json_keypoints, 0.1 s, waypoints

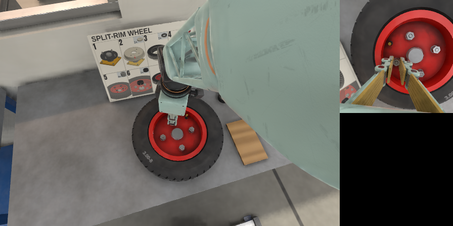R 688 -212 894, 0 0 -100, -74 67 0, 18. Base. Camera 450 -39 1575, 35 -23 -91, -52 -85 1
{"arm": {"points": [688.5, -212.3, 1013.8, 702.5, -224.8, 893.7, 674.0, -199.1, 893.8]}, "base": [0.0, 0.0, 0.000]}

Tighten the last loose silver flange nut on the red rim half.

{"arm": {"points": [688.4, -212.7, 1014.8, 690.7, -227.1, 894.7, 685.5, -198.0, 894.8]}, "base": [-0.1, -0.1, 0.000]}
